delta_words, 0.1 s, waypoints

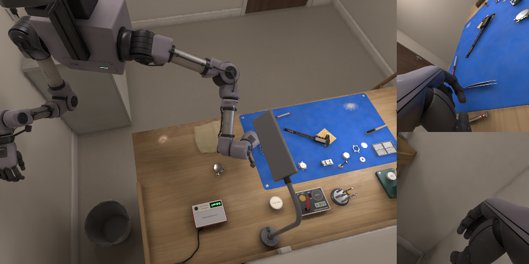R -687 1006 356, -3 97 -26, 22 -24 -94, 30, tips 15 24 124, 22 69 125, 5 69 125, -13 70 122, -33 71 109. L 277 1142 552, -3 97 25, -74 15 -66, 5, tips 15 -32 109, 22 -61 109, 5 -44 74, -11 -40 66, -27 -38 60. Base. Camera 1178, 2 88 48, 100 -2 0

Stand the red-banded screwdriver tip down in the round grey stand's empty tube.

R right 1 tipaway 0 open 1t500500500i500499500m500499499r500500500l500500500 L left 2 down 4 tipaway 0 close 1i500499500m500500500r500500499l500500499 B500500500
